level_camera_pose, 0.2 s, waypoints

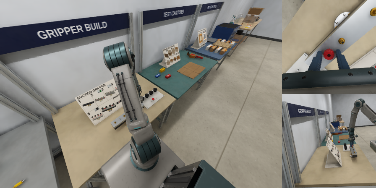R -43 703 506, 0 100 0, -100 0 -4, 36. Base. Camera 826, 0 73 68, 100 0 0
R489676376500600500400500496036 B500500500

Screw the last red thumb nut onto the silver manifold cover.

R489675376500600500400500496042
